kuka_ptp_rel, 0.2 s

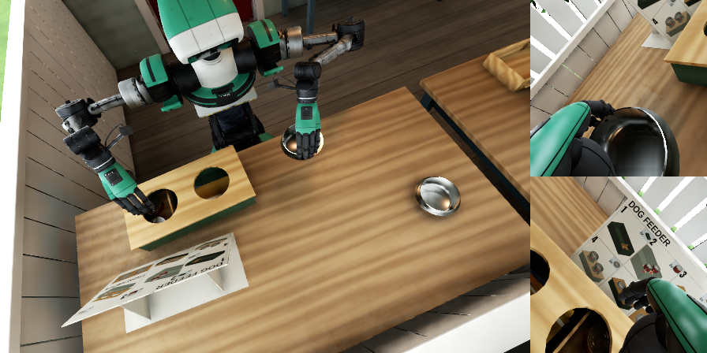R joints 116 89 -72 115 95 -80 13, 480 -354 1018, 0 0 -100, 96 26 0, 91, tips 15 -6 124, 21 99 125, 4 100 126, -12 100 121, -27 96 106. L joints 117 73 -78 130 85 -75 37, 469 185 978, 1 1 -100, -92 38 -1, 96, tips 14 22 118, 22 -115 119, 4 -114 122, -12 -110 120, -28 -106 101. Torso joints 144. Base. Camera 914 -32 1733, -43 6 -90, 34 93 -10

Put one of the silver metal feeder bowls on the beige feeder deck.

R: PTP_REL {A1 -0.04, A2 0.12, A3 -0.03, A4 0.12, A5 0.01, A6 0.07, A7 0.00}
R: GRIP(91.0)
L: PTP_REL {A1 0.74, A2 -8.65, A3 -1.05, A4 -0.56, A5 -3.00, A6 -1.13, A7 7.24}
L: SET_thumb({thumb_x 1.2, thumb_y 0.9, thumb_z 0.0})
L: SET_ring({ring_x 0.3, ring_y 2.1, ring_z -0.1})
